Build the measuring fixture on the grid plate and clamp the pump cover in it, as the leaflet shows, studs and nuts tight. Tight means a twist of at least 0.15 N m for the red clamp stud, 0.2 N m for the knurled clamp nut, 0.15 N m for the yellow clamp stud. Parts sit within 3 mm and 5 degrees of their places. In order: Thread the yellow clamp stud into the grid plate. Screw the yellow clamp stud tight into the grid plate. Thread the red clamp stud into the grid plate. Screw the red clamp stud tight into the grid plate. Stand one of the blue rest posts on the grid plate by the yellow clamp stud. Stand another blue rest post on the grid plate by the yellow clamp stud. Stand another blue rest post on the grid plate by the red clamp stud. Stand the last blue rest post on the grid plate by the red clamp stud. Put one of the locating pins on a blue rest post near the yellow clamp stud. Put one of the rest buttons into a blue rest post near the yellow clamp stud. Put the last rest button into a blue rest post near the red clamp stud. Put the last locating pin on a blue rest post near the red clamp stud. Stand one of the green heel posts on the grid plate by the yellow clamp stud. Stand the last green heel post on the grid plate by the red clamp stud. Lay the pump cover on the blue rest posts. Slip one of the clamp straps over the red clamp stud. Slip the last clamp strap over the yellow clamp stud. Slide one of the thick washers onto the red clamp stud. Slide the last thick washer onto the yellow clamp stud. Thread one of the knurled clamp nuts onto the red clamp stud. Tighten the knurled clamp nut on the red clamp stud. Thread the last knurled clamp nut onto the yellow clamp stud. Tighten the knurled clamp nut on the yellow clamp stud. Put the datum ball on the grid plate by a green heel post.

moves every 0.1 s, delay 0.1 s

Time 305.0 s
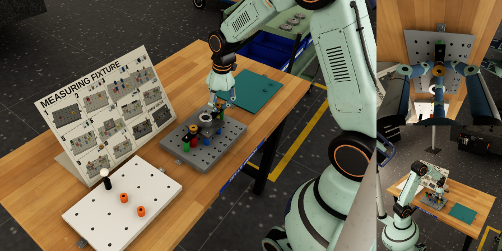C543 R524669455500600500542500409023t500480646i517509646m483509646e563547404

hold
R500500500
hold
hold
hold
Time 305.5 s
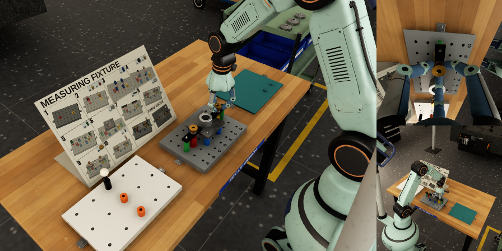C543 R524669455500600500542500409023t500480645i517509646m483509646e562547405

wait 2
R501500501500515500500
R501501501500531500500
R501501500500544500500
R501501500500553500500
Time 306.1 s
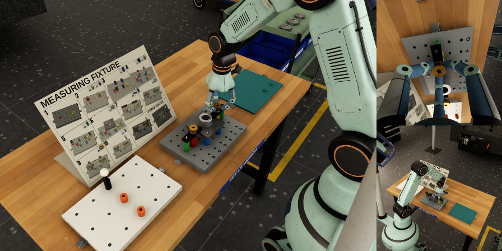C543 R524669455500600500514500401023t500480645i517509645m483509646e562547405

R501501500500558500500
R501501500500559500500
R501501501500558500500
R501501501500559500500
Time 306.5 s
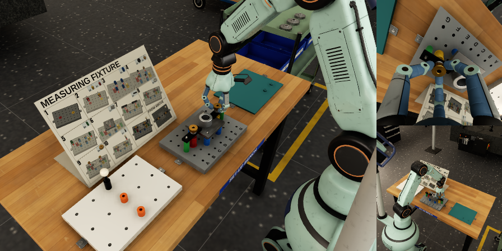C543 R524669455500600500435500424023t500480645i517509646m483510646e563547404

R501501500500559500500
R501501500499558500500
R501501500499558500500i485493493m515489491
R501501500500559500500
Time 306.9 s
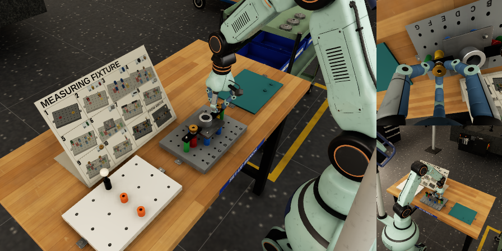C543 R524669455500600500400500501023t500481645i517509646m483510646e563547405

R501501500500558500500
R501501500500559500500
R501501500500558500500
R501501500500558500500
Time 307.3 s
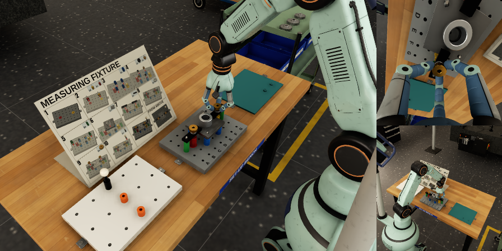C543 R524669455500600501445499583023t500481645i517509646m484510646e562547405

R501501500499559500500
R501501500499558500500
R501501500500559500500
R501501500500559500500m513489492
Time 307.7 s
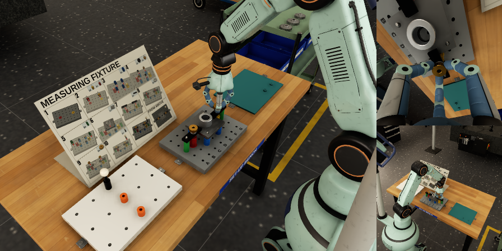C543 R524669455500600500528500596023t500480645i517509646m484510645e562547405

R501501500500559500500
R501501500500559500500
R501500500500559500500
R501499500500557500500
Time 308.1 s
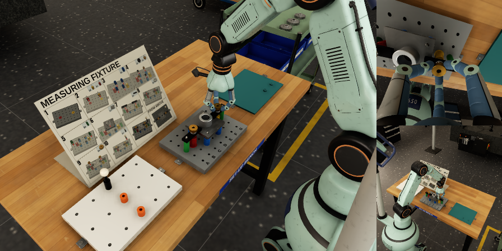C543 R524669455500600500587500550023t500480645i517509646m483509645e562547405

R500498500500559500500
R500498500500557500500
R500498500500558500500
R500498500500554500500
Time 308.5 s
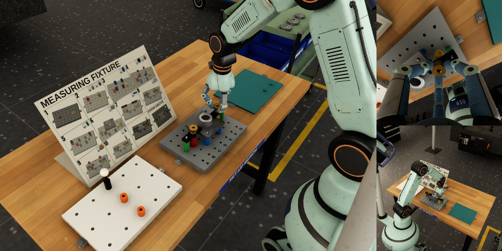C543 R524669455500600500589500455023t500480646i517509646m483509646e563547405

R500498500500533500500
R500498501500513500500
hold
hold
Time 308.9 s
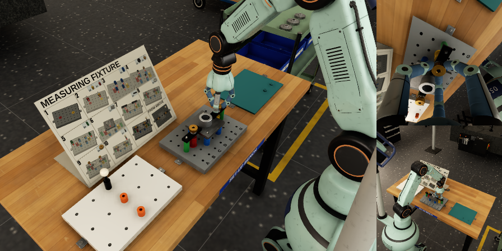C543 R524669455500600500572500431023t500480646i516509646m482509646e563547405

R500500500500500500500
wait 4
Ri486492493m515491492
hold
hold
R500500500500499500500i487493493
R500499500500493500500t500505498i493496497m507496497
R500498500500483500500t500499500i501500500m499500500
R500498500500465500500t500498500i502501500m498501500
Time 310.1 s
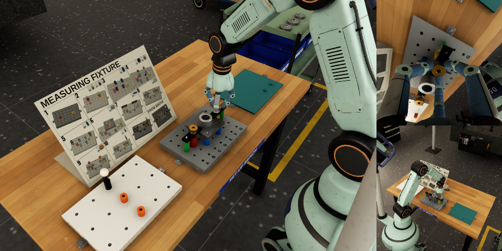C543 R524669455500600500575500434023t500480646i517509646m482509646e563547405

R500498500500449500500t500497500i503501500m498502500
R500499500500443500500
R500501500500441500500t500499500i502501500m498501500
R500501500500441500500t500499500i502502500m498501500
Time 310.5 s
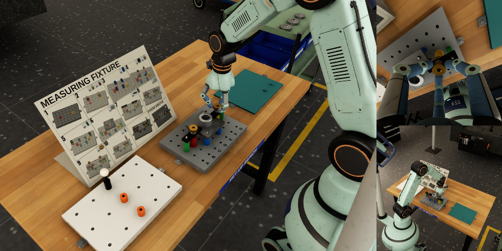C543 R524668455500600500600500506030t500476646i520510646m480511646e563547404

R500501500500441500500i502502500m498502500
R500500500500440500500
R500501500500441500500t500499500
R500501500500440500500
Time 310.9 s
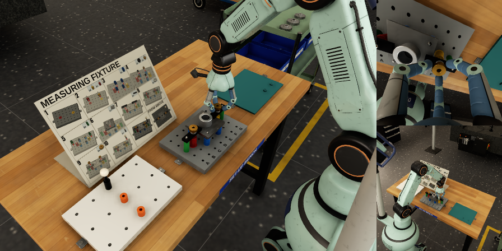C543 R524669455500600500558500582034t500475646i522512646m478512646e562547405

R500501500500441500500
R500500500500440500500
R500500500500439500500t500499500
R500500500500440500500
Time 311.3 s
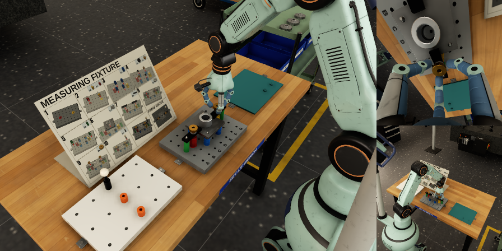C543 R524669455500600500483500599035t500475646i522513646m478513646e562547405

R500500500500440500500
R500500500500441500500
R500500500500440500500
R500500500500441500500
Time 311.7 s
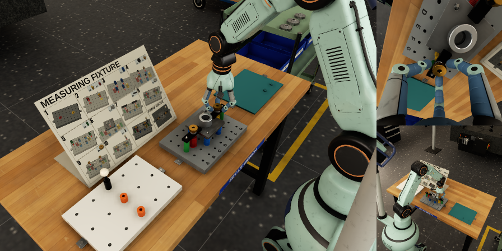C543 R524669455500600500413500548035t500474646i522513646m478513646e563547405

R500499500500440500500t500500501
R500499500500441500500
R500500500501441500500
R500501500501441500500
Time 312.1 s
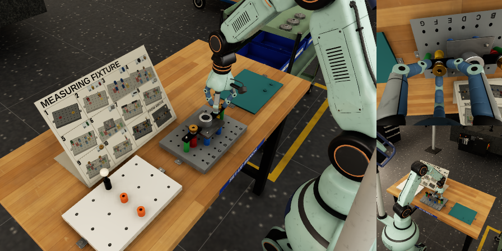C543 R524669455500600500407499462035t500474647i522513646m478513646e563547405

R500500500500440499500
R500500500500441499500
R500500500500440500500
R500500500500441500500
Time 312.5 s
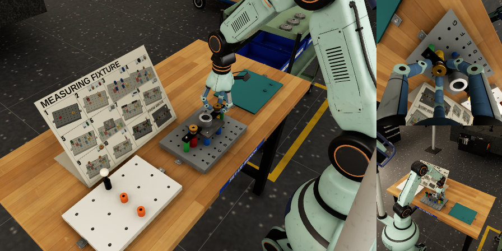C543 R524669455500600500481500402035t500474647i522513646m478513646e562547405

R500500500500444500500
R500500500500465500500
R500500500500487500500
hold
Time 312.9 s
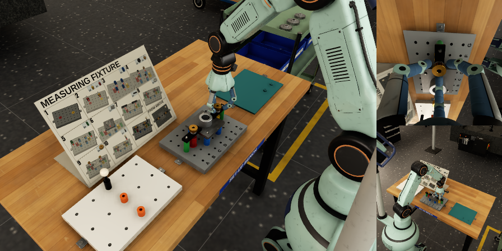C543 R524669455500600500543500410035t500474647i522513646m478513646e562547405

hold
Rt500506499i496498500m504498500
Rt500506499
Rt500505500
R500500500500502500500t500504500i496498500m504498500
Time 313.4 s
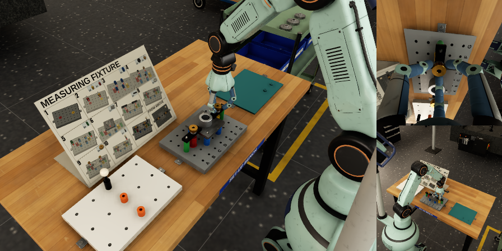C543 R524669455500600500545500411029t500478646i520511646m480511646e562547405

R500500500500508500500t500499500i496498500m504498500
R500500500500517500500t500501500i499500500m501499500
R500500500500534500500t500507497i493496496m507495496
R500500500500550500500t500513494i486492492m513491492
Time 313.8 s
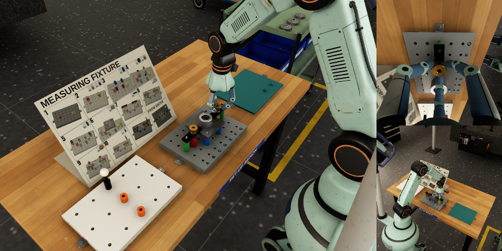C543 R524669455500600500526500403026t500479647i518510647m482511647e562547405

R500500500500558500500t500516492i482490489m518488489
R500499500500560500500t500515493
R500499500500560500500
R500499500500559500500i483491491
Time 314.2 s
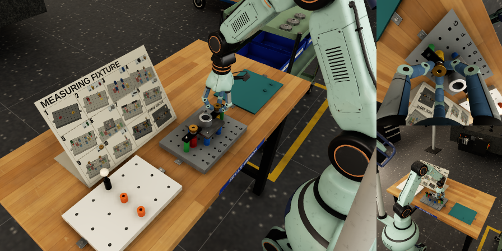C543 R524669455500600500444500417022t500481646i516509646m483510646e562547405

R500499500500558500500
R500499500500559500500
R500499500500561500500
R500499500500560500500
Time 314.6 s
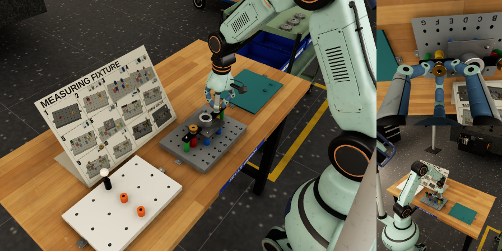C543 R524669455500600500400500491022t500481646i516509646m483510646e562547405

R500499500500560500500
R500499500500559500500
R500499500500559500500
R500499500500561500500
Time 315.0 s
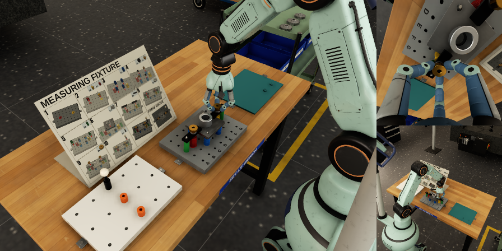C543 R524669455500600500423500563022t500481646i517509646m483510646e562547405

R500499500500559500500
R500499500500560500500t500514494m516488491
R500499500500560500500
R500499500501560500500
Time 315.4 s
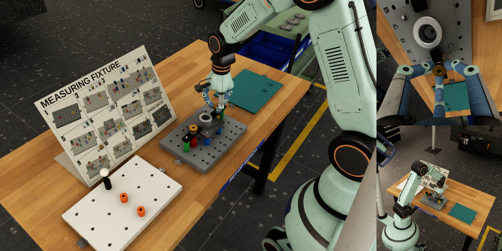C543 R524669455500600500501500600022t500481646i516509646m483510646e562547405

R501499500501560500500
R501499499500560501500
R500500500500560501500
R500500500500559500500
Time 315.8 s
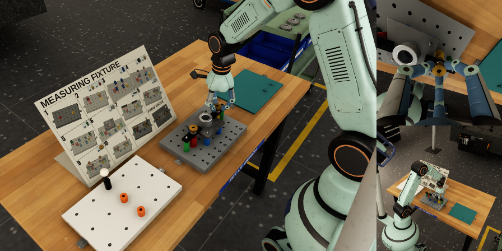C543 R524669455500600500579500561022t500481646i517510646m483510646e562547405

R500499499500560500500
R500499499500560500500
R500500500500559500500
R500500500500557500500
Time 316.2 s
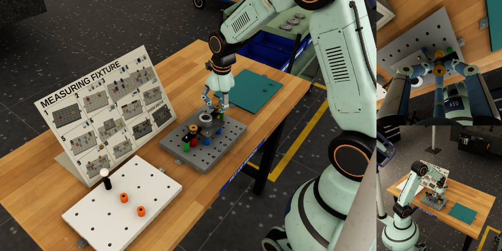C543 R524669455500600500594500467022t500481646i517509646m483510646e562547405

R500499500500536500500m516487490
hold
hold
R500499499500500500500
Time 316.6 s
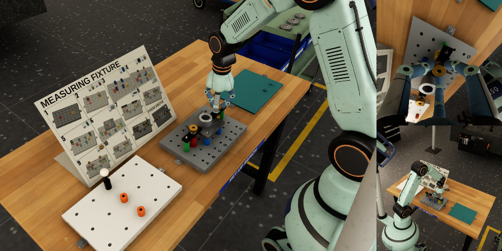C543 R524669455500600500572500431022t500481646i516509646m483510646e562547405

hold
R500500500500499500500t500511495i487493493m512491493
R500500500500493500500t500504498i495497498m504497498
R500499500500483500500t500499500i501501500m499501500
R500499500500465499500t500497500i503501500m498502500
